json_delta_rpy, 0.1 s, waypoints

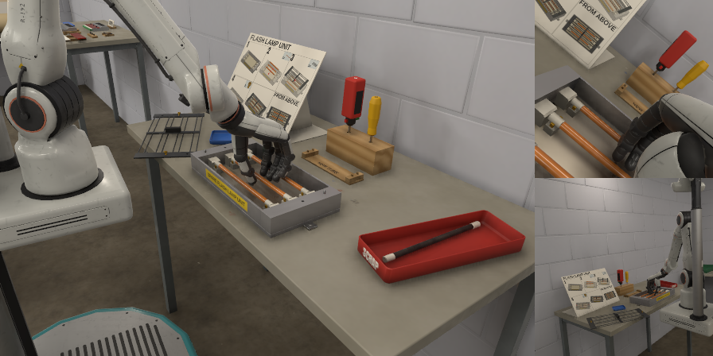R 488 -126 32, 8 3 -100, 97 23 9, 21, tips 22 45 177, 30 87 178, 5 87 178, -18 87 173, -39 89 155. Base. Camera 78 -965 506, 41 79 -46, 89 -46 0

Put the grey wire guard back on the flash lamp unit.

{"arm": {"position": {"x": 0.0, "y": 0.0, "z": 15.0}, "rotation": {"roll": 0.0, "pitch": -0.1, "yaw": -0.4}, "thumb": {"thumb_x": -1.0, "thumb_y": 1.2, "thumb_z": 0.0}, "index": {"index_x": 0.0, "index_y": -1.0, "index_z": 0.0}, "middle": {"middle_x": 0.0, "middle_y": 0.4, "middle_z": 0.0}, "ring": {"ring_x": 0.0, "ring_y": -0.1, "ring_z": 0.0}, "little": {"little_x": 0.0, "little_y": 0.9, "little_z": 0.0}}, "base": {"forward": 0.8, "left": -0.2, "turn_left": 0.0}}
